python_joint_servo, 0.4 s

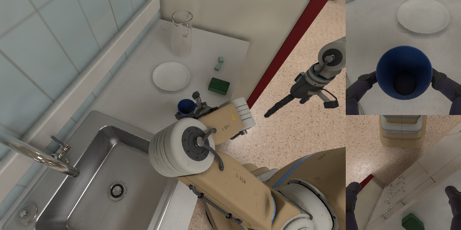R joints 141 -13 -93 80 -84 50 95, 283 19 1117, 0 0 -100, 0 100 0, 126, tips 0 -74 146, 0 74 147. L joints -44 141 52 137 -69 -27 -78, 453 310 1019, 70 12 -71, 17 -99 0, 63, tips 0 42 146, 0 -38 146. Torso joints 468. Camera 125 495 1636, 46 -17 -87, -37 -93 -1
right.servo_j([2.465, -0.230, -1.621, 1.395, -1.458, 0.871, 1.655])
right.gripper.move(0.126)
right.move_thumb(0.000, -0.074, 0.146)
right.move_index(0.000, 0.074, 0.147)
left.servo_j([-0.768, 2.466, 0.905, 2.387, -1.210, -0.470, -1.367])
left.gripper.move(0.063)
left.move_thumb(0.000, 0.042, 0.146)
left.move_index(0.000, -0.038, 0.146)
torso.move(0.468)

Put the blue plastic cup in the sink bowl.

right.servo_j([2.465, -0.231, -1.621, 1.394, -1.458, 0.871, 1.655])
left.servo_j([-0.667, 2.301, 0.839, 2.448, -1.254, -0.448, -1.410])
left.gripper.move(0.049)
left.move_thumb(0.000, 0.029, 0.145)
left.move_index(0.000, -0.020, 0.143)
